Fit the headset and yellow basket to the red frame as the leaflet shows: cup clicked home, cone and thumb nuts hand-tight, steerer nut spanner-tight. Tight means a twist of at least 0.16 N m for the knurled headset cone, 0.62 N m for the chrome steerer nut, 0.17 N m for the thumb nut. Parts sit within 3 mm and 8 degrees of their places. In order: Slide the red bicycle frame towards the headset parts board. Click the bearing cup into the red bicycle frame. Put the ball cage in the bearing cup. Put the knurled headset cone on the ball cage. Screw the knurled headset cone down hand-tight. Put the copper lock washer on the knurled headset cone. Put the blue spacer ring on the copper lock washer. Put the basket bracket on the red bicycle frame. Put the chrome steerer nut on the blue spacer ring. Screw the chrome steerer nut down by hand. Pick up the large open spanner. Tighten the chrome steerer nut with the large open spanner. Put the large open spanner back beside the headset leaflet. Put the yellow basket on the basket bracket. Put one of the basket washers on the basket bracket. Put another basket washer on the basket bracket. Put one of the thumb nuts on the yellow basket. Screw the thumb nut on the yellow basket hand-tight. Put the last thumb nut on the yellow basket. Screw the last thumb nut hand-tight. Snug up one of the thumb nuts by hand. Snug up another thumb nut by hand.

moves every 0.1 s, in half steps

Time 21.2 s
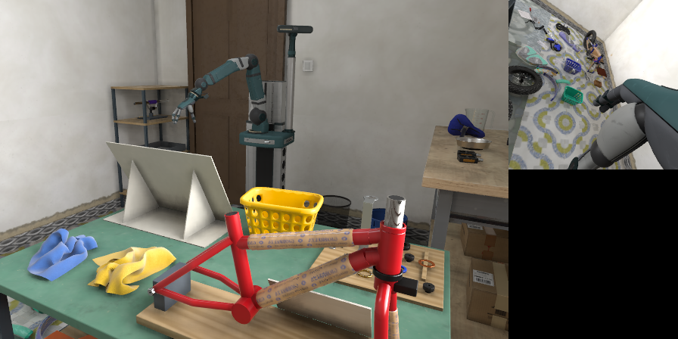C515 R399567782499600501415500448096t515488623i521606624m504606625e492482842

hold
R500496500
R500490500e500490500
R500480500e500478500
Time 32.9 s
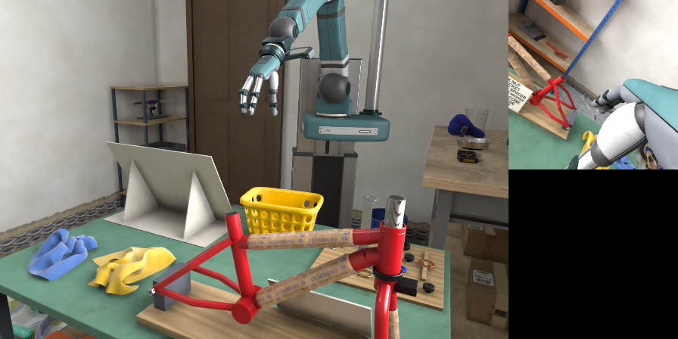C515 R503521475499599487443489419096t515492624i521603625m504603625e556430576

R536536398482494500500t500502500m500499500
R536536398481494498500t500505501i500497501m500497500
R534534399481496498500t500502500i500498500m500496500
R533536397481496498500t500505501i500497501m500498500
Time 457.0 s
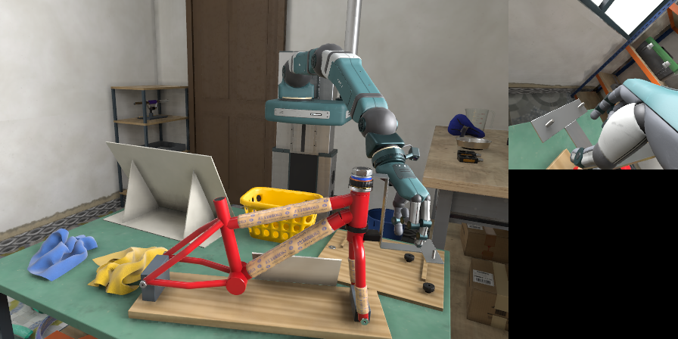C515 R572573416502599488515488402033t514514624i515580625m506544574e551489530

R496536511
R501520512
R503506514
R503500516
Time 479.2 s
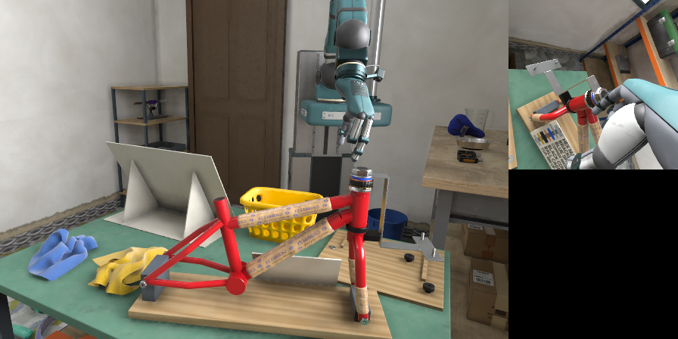C515 R546536444480597517514520403047t515504624i515590625m507543574e562437539

R501548571519472510500
R501548573519472510500
R501548571519470510500
R501548573518470508500
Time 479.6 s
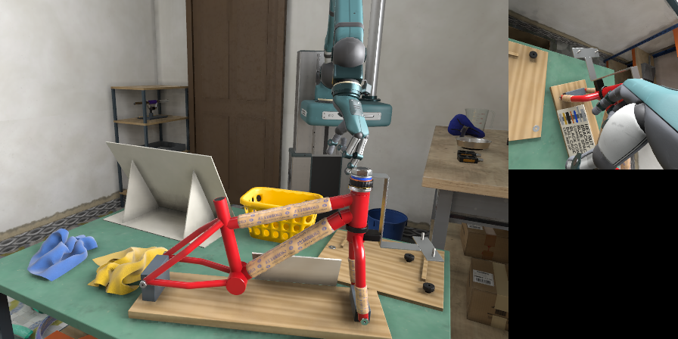C515 R546546460468592523532533411047t515504624i515590625m507543574e562435541

R499548574518470508500
R499548572518470506500
R501548573518470506500
R501548573517470505500
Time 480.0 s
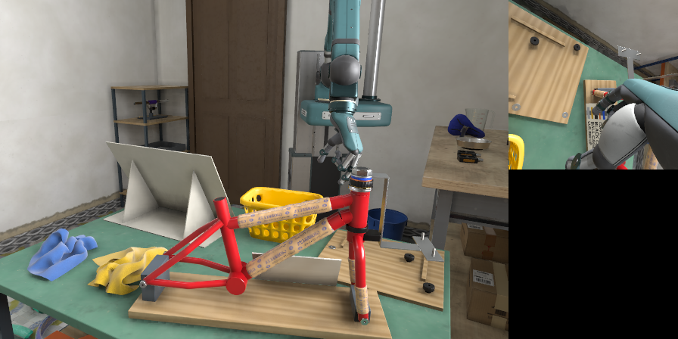C515 R546556475458587526548545425047t515504624i515590625m507543574e562434542

R499548574517470505500
R499548574517468505500
R500548576517468503500
R500548576517470503500
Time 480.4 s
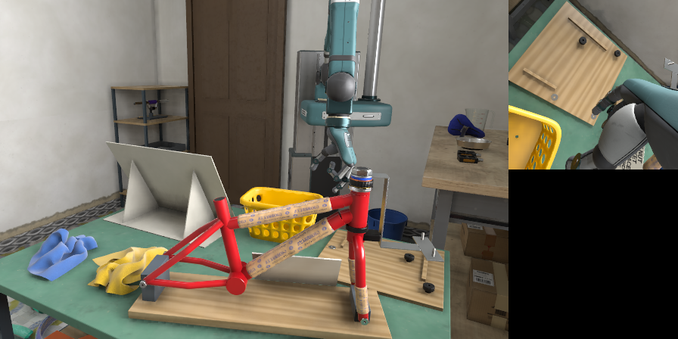C515 R545566491450583525562555444047t515504624i515590625m507543574e561435542

R500550576516470501500
R499548574516470501500
R500544569516472499500
R500536557512478499500
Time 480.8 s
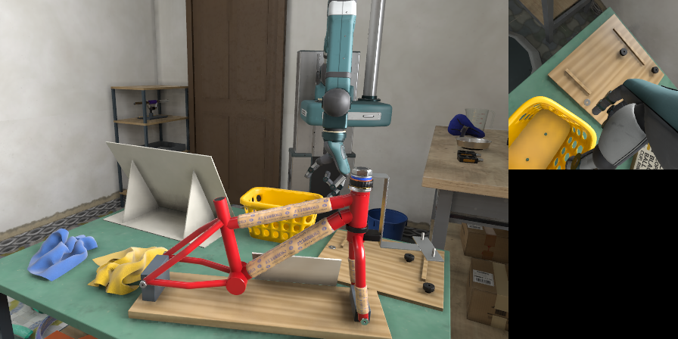C515 R545576506445580523572560465047t515504624i515590625m507543574e560437540

R501526543508484498500
R500512520504490499500
R500504508
hold
hold
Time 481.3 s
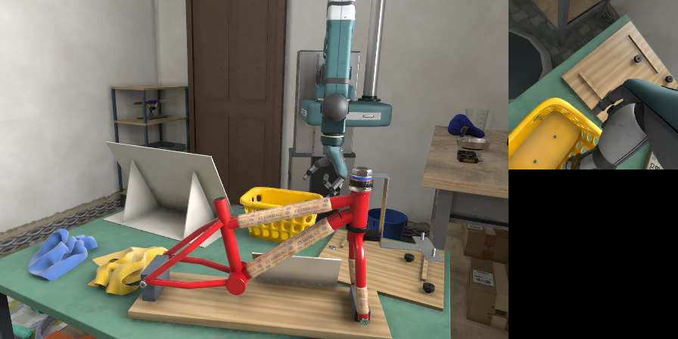C515 R545578510444580522574560471047t515504624i515590625m507543574e559438539

hold
Rt500499500i500502500m499500504
Rt500494500i502508500m499503520
Rt500488500i504513500m498524542
Rt500486499i505513499m498555545
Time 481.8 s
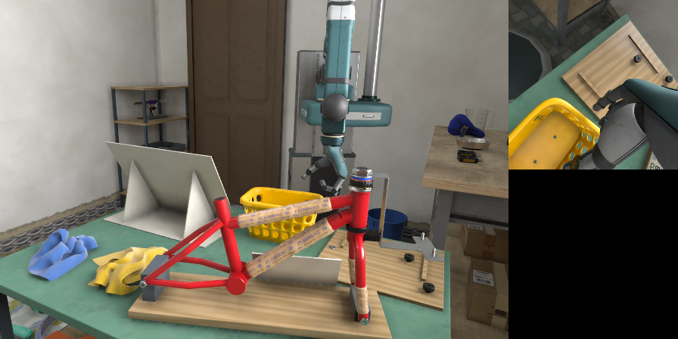C515 R545578510444580522574560470066t515495625i518600625m505553606e559438539

Rt500489498m499553530
Ri502503499m500540510
Rm500519500
Rt500499500
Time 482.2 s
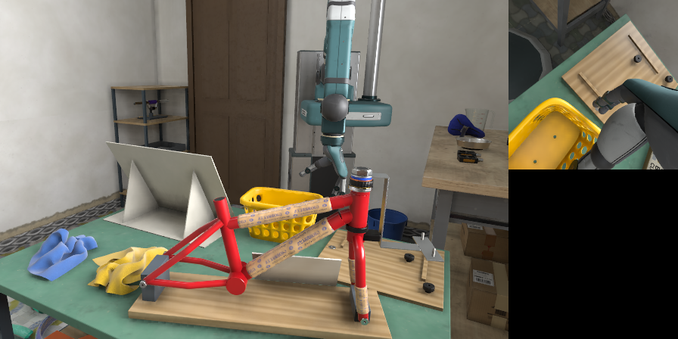C515 R545578510444580522574560470096t515488623i521603625m504604625e559438539

hold
hold
R504522499500498500500t500506502i500497500m500493500
R507544496500496500500t500513502i500490500m500487501
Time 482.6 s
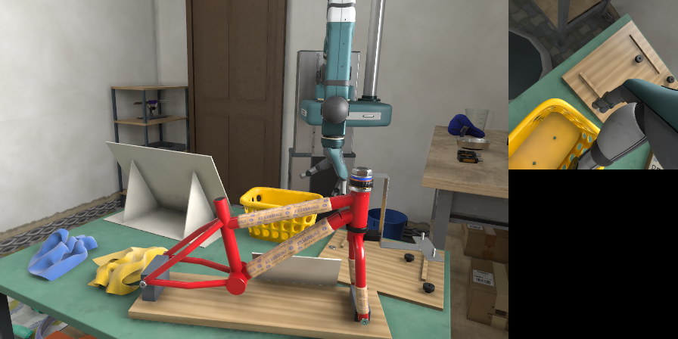C515 R546581510444580521575560471096t515490624i521599626m504602625e559439538

R507560496t500513501m500487500
R506562499500498500500t500511500m500488500
R502556500t500509499i501493499m500488500
R500544500t500511500i501490500m500488500
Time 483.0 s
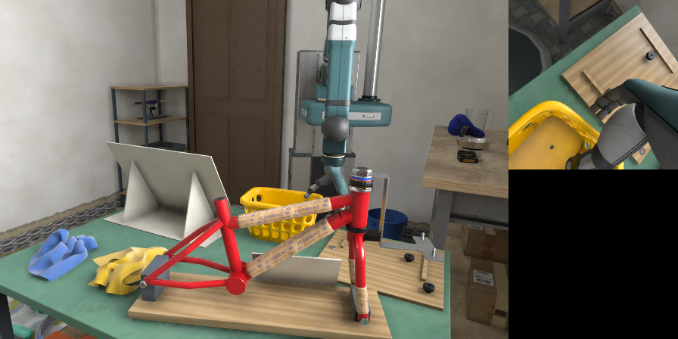C515 R547593509444580521575560472068t515505624i521589626m504586625e558449530

R500526500t500511500i500489500m500495500
Rt500505500i500496500m500495500
Rt500503500i500497500
Rm500499500
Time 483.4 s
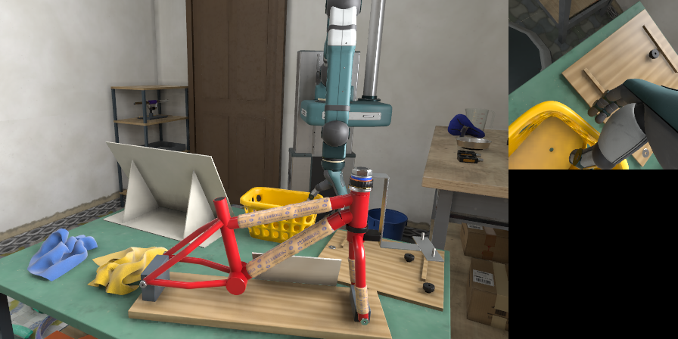C515 R547595509444580521575560472053t515512624i521581626m504580625e558452528

Rt500506500i500494500m500498500
Rt500504500m500495500
Rt500504500i500495500
Rt500504500i500494500m500495500
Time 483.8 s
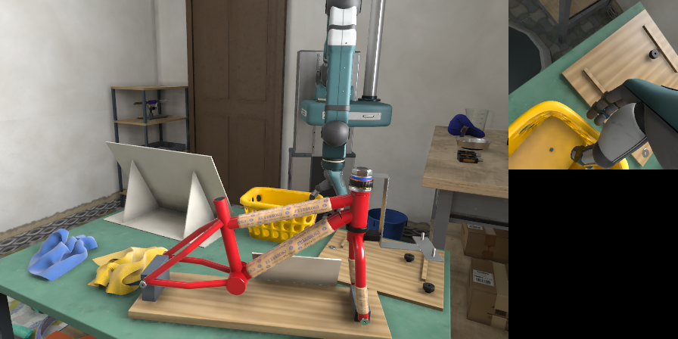C515 R547595509443580521575560472044t515517624i521575626m504575625e558452528

Rt500504500i500494500m500495500
Rt500504500i500494500m500495500
Rt500504500i500494500m500495500
Rt500504500i500494500m500495500
